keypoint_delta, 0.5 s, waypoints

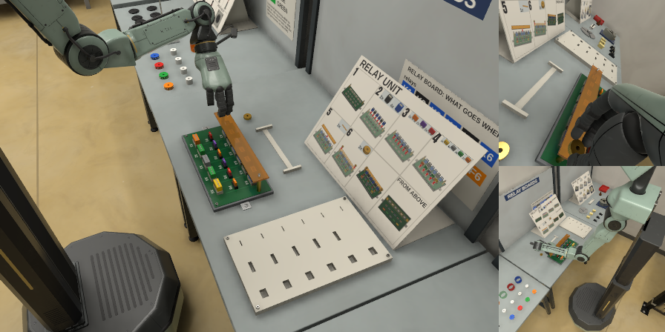R -86 691 948, 0 100 0, 31 0 -95, 20, tips 19 36 149, 31 75 150, 8 76 150, -14 51 67. Base. Camera 784, 0 71 71, 100 1 0

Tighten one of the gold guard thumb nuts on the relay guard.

R498500499472501485532500515t500496500i500505500m500504500r500499506
